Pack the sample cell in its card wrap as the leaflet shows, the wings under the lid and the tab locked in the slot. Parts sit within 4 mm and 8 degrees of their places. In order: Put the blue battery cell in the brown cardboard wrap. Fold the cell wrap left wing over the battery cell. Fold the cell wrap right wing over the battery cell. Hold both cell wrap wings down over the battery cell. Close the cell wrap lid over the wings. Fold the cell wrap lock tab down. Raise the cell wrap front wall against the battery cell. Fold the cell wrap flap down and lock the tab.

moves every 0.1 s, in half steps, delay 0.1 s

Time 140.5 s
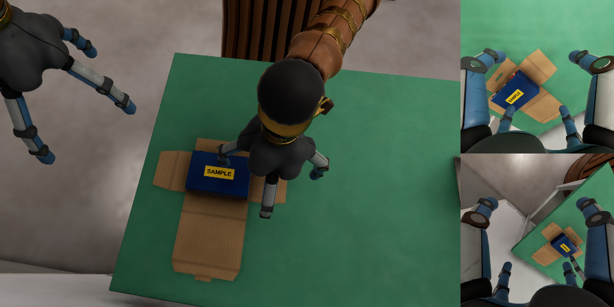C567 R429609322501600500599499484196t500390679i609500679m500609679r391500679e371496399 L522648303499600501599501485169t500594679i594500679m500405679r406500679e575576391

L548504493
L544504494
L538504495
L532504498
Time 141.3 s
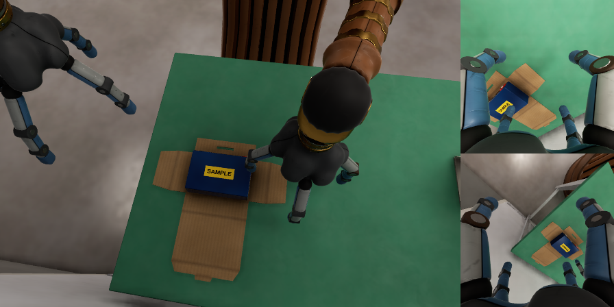C567 R429609322501600500599499484196t500390679i609500679m500609679r391500679e371496399 L534649301499600501599501485169t500594679i594500679m500405679r406500679e579578394

Lt500494503i497500501m500504502r503500502
L502498502t500465509i480498507m499520507r520499507
Lt500434507i461496511m499543510r539498511
Lt500411492i451495509m499555508r547497509
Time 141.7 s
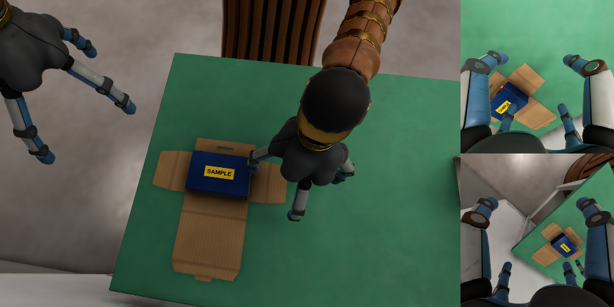C567 R429609322501600500599499484196t500390679i609500679m500609679r391500679e371496399 L534649301500600501599501485137t500572686i584499683m500416683r416500683e579578394

Lt500414473i456496504m499539505r541497504
Li472498500r528498500
Lt500472481m500506500r516499499
Lt500492494i494500498m500503499r509500498
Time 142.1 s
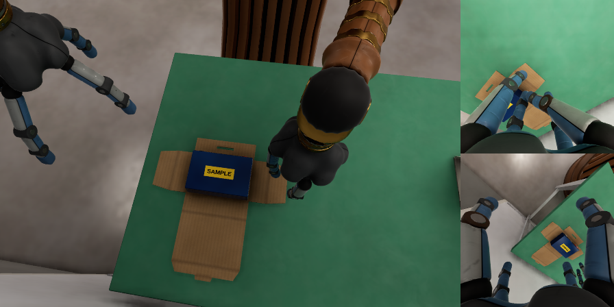C567 R429609322501600500599499484196t500390679i609500679m500609679r391500679e371496399 L534649301500600501599501485000t500476664i537495690m499460691r462496690e579578394

Lt500505504i489502490m501512490r515501488
Lt500513510i494504470m501510470r506503470
Lt500518513i498505452m501506451r500503452
Lt500523515i512503455m501496452r488502456
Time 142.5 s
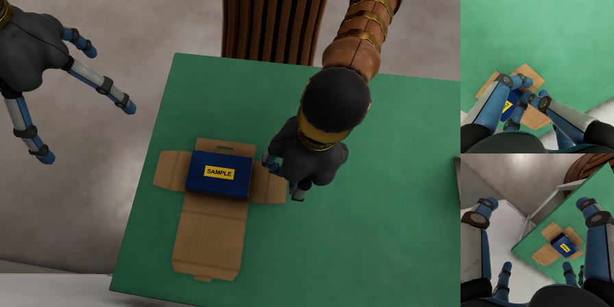C567 R429609322501600500599499484196t500390679i609500679m500609679r391500679e371496399 L534649301500600501599501485000t500477664i521498669m500468675r480498668e579578394

Lt500524515m500501467r489501477
Lm500496488
Lt500504502i504500497m500497496r495500497
Lt500503502m500499495r497500497
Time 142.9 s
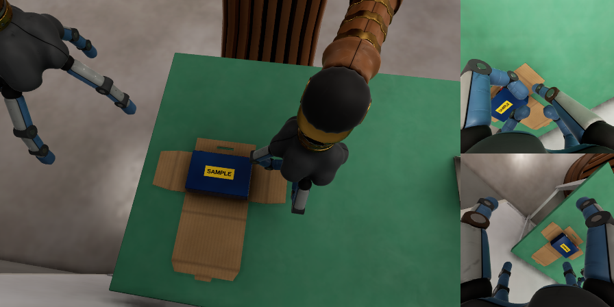C567 R429609322501600500599499484196t500390679i609500679m500609679r391500679e371496399 L534649301500600501599501485012t500498677i534500633m500466636r468500635e579578394

Rt500507503i497500502m500497502r503500502
Rt500540512i482501507m500482507r518501507
Rt500579509i455503512m499455512r545502512
Rt500605490i430505508m499430508r570503508
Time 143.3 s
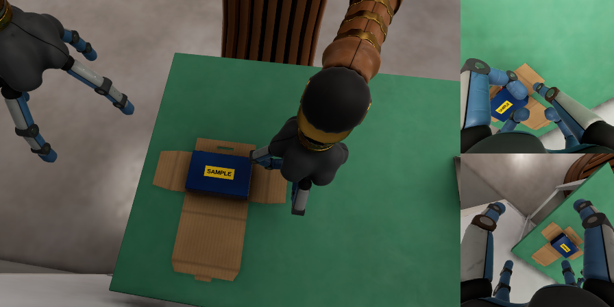C567 R429609322501600500599499484165t500415688i600501683m500600683r400501683e371496399 L534649301500600501599501485015t500500679i535500632m500466632r466500632e579578394

Rt500597468i447504505m499447505r553503505
Rt500559471i470502500m500470500r530502500
Rt500524484m500491500
Ri496500499m500496499r504500499
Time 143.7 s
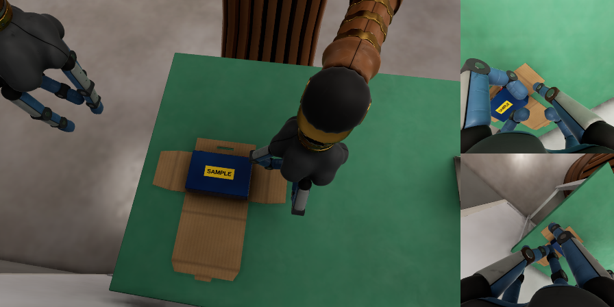C567 R429609322501600500599499484000t500526661i540505691m499541691r460504691e371496399 L534649301500600501599501485015t500500679i535500632m500466632r466500632e579578394

Rt500493506i488499490m500488490r512499490
Rt500490508i485497470m501485470r515497470
Rt500478515i494496450m501494450r506497450
Rt500479513i508496453m501505451r492497453
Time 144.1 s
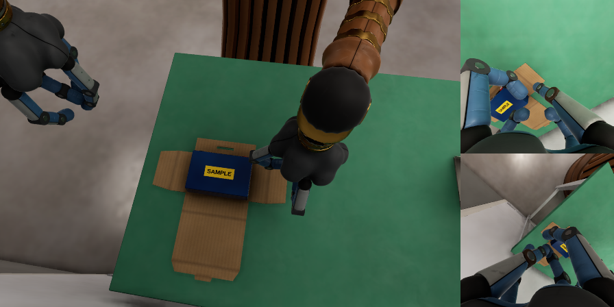C567 R429609322501600500599499484000t500523665i522503670m499531676r478502670e371496399 L534649301500600501599501485015t500500679i535500632m500466632r466500632e579578394

Rt500477514i512498476m501499466r488499476
Rt500489505m500504486
Ri504500497m500503496r496500497
Rt500498502
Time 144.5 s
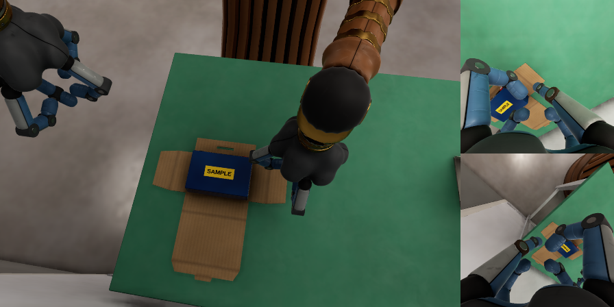C567 R429609322501600500599499484013t500501677i532500636m500533635r468500636e371496399 L534649301500600501599501485015t500500679i535500632m500466632r466500632e579578394

Lt500505502i502500506m500499505r498500506
Ri501500499r499500499 Lt500532510i520500530m500489525r479500529
Lt500571511i563500543m500460545r440500544
Lt500585502i593500525m500441540r403500522
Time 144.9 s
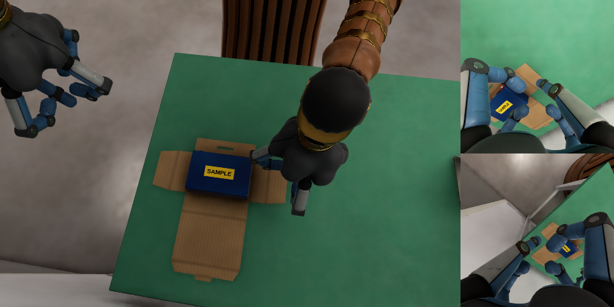C567 R429609322501600500599499484015t500500679i534500632m500534632r466500632e371496399 L534649301500600501599501485041t500520686i545500653m500460649r455500653e579578394

Lt500575489i587501496m500443520r419500501
Li551501482r452500485
Lm500481498r483500489
Lt500505498i507500494r489500491
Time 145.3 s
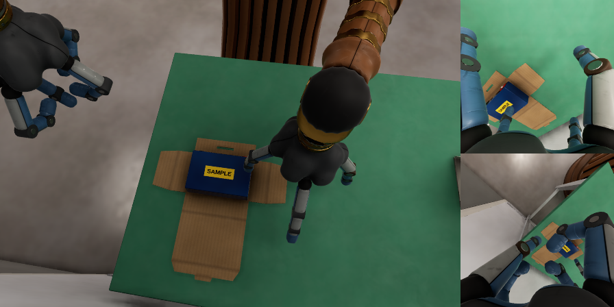C567 R429609322501600500599499484015t500500679i534500632m500534632r466500632e371496399 L534649301500600501599501485191t500607680i641500662m500397680r363500665e579578394

hold
hold
hold
L502500502t500491500m500506500
Lt500487500m500511500
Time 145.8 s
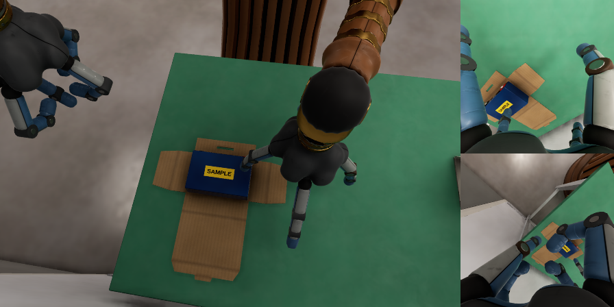C567 R429609322501600500599499484015t500500679i534500632m500534632r466500632e371496399 L534649301500600501599501485195t500610679i646500658m500391679r354500657e579578394

L502502502500500502500t500489500m500512500
L501502504t500492500m500511500
L503504504t500495500m500511500
L502504502t500495500m500511500
